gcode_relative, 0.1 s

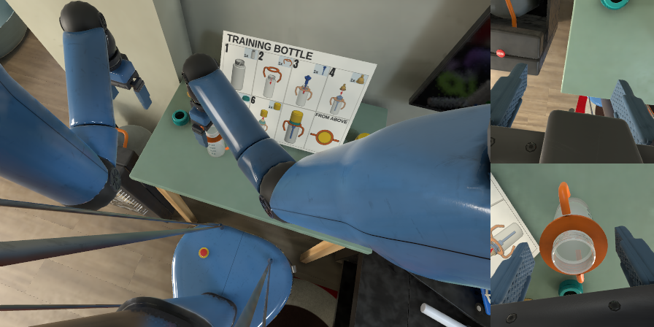R 367 134 127, 0 0 -100, -98 21 0, 88. L 348 363 197, 0 0 -100, 0 -100 0, 94. Base. Camera 11 -91 764, 40 15 -90, 33 -94 0

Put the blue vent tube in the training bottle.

T1 G91 G1 X-0.2 Y-1.3 Z12.9
